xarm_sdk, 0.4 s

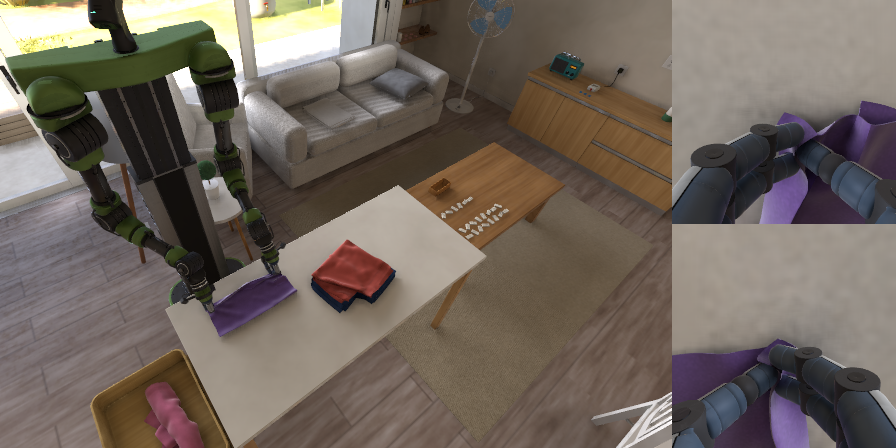R 375 -108 800, -6 0 -100, -100 5 6, 0, tips 0 -12 145, 12 -1 146, -12 0 146. L 376 191 804, -5 0 -100, 100 7 -5, 0, tips 0 17 143, 12 5 144, -12 5 144. Base. Camera 1217 -205 2140, -49 45 -75, 62 78 5
right.set_servo_cartesian([374.7, -108.1, 800.0, 176.8, -0.1, -92.9])
right.set_gripper_position(0)
right.move_thumb(0.0, -12.2, 145.0)
right.move_index(11.5, -1.2, 146.2)
right.move_middle(-11.5, -0.2, 146.1)
left.set_servo_cartesian([376.0, 190.5, 803.7, -177.2, -0.4, 93.9])
left.set_gripper_position(0)
left.move_thumb(0.0, 17.3, 143.3)
left.move_index(11.5, 4.6, 144.4)
left.move_middle(-11.5, 4.6, 143.9)
base.move(0.0, 0.0, 0.0)

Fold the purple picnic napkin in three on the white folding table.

right.set_servo_cartesian([374.4, -108.2, 796.2, 176.8, -0.1, -92.9])
right.move_thumb(0.0, 3.0, 138.2)
right.move_index(11.5, -11.6, 140.4)
right.move_middle(-11.5, -11.8, 140.1)
left.set_servo_cartesian([375.7, 190.4, 796.3, -177.2, -0.4, 94.0])
left.move_thumb(0.0, 7.6, 139.5)
left.move_index(11.5, 10.9, 141.1)
left.move_middle(-11.5, 11.1, 140.4)
base.move(0.1, -0.2, 0.0)
